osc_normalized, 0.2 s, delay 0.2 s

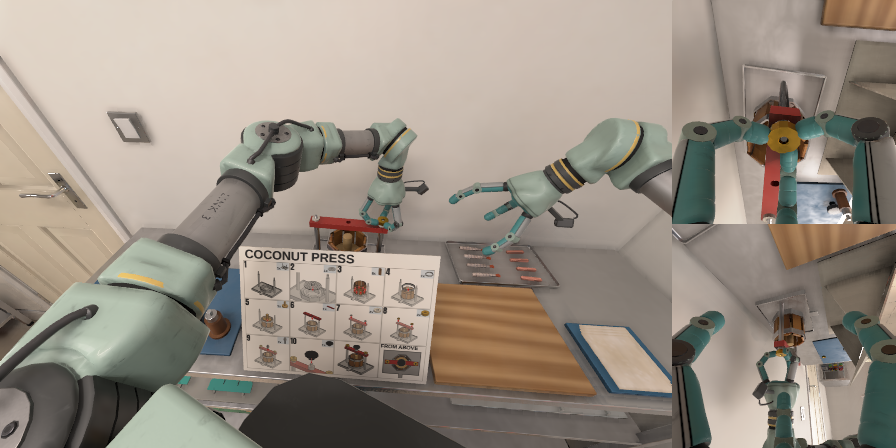R 629 -65 284, 0 56 -83, -86 42 28, 130, tips 0 -73 147, 63 36 147, -63 36 147. L 637 153 191, 0 0 -100, -57 -82 0, 24, tips 0 21 131, 14 -15 131, -18 -5 131. Base. Head 26 40. Camera 105 37 640, 68 33 -65, 44 -90 0

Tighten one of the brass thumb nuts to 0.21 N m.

[0.000, 0.000, 0.000, 0.000, 0.000, 0.000, -0.82, 0.000, 0.000, 0.000, 0.000, 0.000, 0.000, 0.000, 0.000, 0.000, 0.000, 0.001, -0.002, 0.003, -0.006, -0.108, 0.88, 0.000, 0.000, 0.000, 0.004, 0.010, -0.003, 0.000, 0.000, 0.000, 0.000, 0.000, 0.000, 0.000, 0.000]
